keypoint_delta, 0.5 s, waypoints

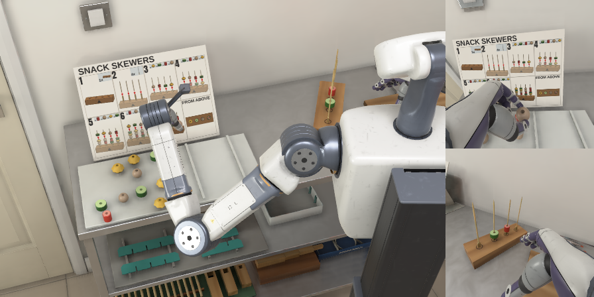R 497 1108 1365, -48 88 -2, -30 -14 94, 96, tips 15 -12 123, 21 106 124, 4 106 125, -13 107 122, -28 104 102. L -151 1079 1227, 41 87 28, 57 0 -82, 11, tips 14 -28 124, 16 -65 125, 6 -44 66, -10 -42 59, -21 -40 54. Base. Camera 1261, -1 69 72, 100 1 0

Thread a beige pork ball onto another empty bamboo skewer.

R500500500 L582483566500500491518500476t501495500i500506499m500500500r500501500l500500500 B500500500
